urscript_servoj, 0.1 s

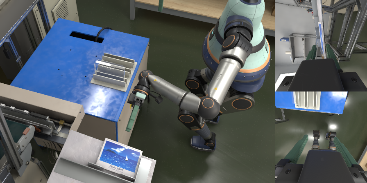R joints 118 -11 -74 52 -73 114 -109, 403 81 413, 0 0 -100, 0 -100 0, 80. L joints 32 74 -43 103 0 -110 23, 386 636 223, 3 98 -22, 20 -22 -95, 29. Torso joints 254. Camera 242 1138 1172, 14 -58 -81, -96 -28 4
servoj([2.0576, -0.1960, -1.2855, 0.9044, -1.2805, 1.9933, -1.9070]) # right
rq_move(0) # right
servoj([0.5636, 1.2836, -0.7506, 1.7963, -0.0017, -1.9242, 0.4076]) # left
rq_move(163) # left
set_torso([0.254])

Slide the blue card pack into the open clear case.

servoj([0.5416, 1.2554, -0.7899, 1.7339, -0.0903, -1.9025, 0.4479]) # left
rq_move(166) # left
